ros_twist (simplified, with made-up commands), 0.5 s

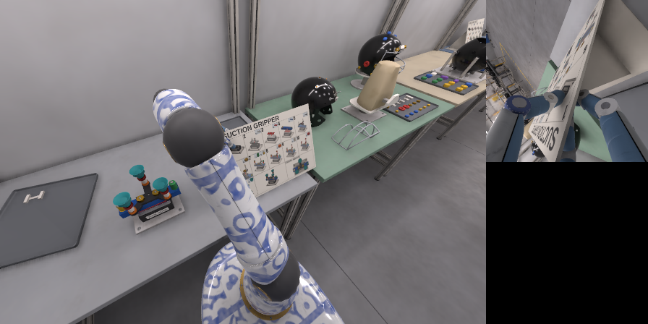R 461 -100 215, -40 -63 -67, 87 -3 -49, 0, tips 0 -11 145, 6 2 146, -5 2 146. Base. Head -30 47. Camera 9 111 657, 59 -34 -73, -50 -87 0

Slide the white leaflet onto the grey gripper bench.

twist: {linear: {x: 0.001, y: 0.097, z: 0.002}, angular: {x: -0.01, y: 0.00, z: 0.04}}
gripper: {position: 0.014}
thumb: {thumb_x: 0.000, thumb_y: 0.000, thumb_z: 0.000}
index: {index_x: 0.000, index_y: 0.000, index_z: 0.000}
middle: {middle_x: 0.000, middle_y: 0.000, middle_z: 0.000}
cmd_vel: {linear: {x: 0.000, y: 0.000}, angular: {z: 0.000}}
head: {pan: 0.00, tilt: 0.00}
